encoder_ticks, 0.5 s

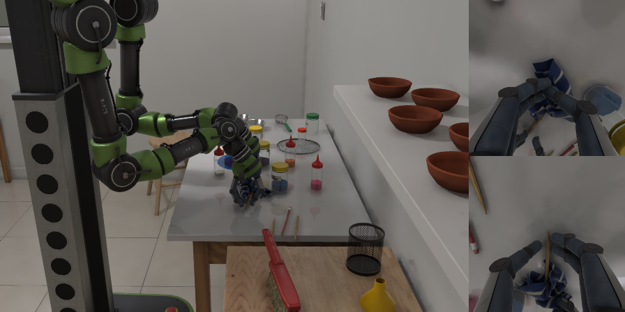R joints -41 0 101 -28 -72 -135, 442 24 28, 0 0 -100, -100 5 0, 14, tips 0 -16 146, 12 15 147, -12 15 147. L joints -12 -14 115 -18 -66 -152, 435 174 36, 0 -1 -100, 97 23 0, 0, tips 0 2 141, 12 -3 143, -12 -7 145. Torso joints 618. Base. Camera 507 -1347 728, -7 93 -37, 100 7 -1
1586,2050,3193,1732,1232,517,14,0,-16,146,12,15,147,-12,15,147,1908,1893,3362,1848,1301,318,0,0,2,141,12,-3,143,-12,-7,145,618,0,0,2048

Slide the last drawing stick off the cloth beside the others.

1564,2085,3152,1704,1206,572,14,0,-16,146,12,14,147,-12,15,147,1937,1892,3363,1856,1305,298,0,0,-10,135,12,7,139,-12,8,138,618,0,0,2048
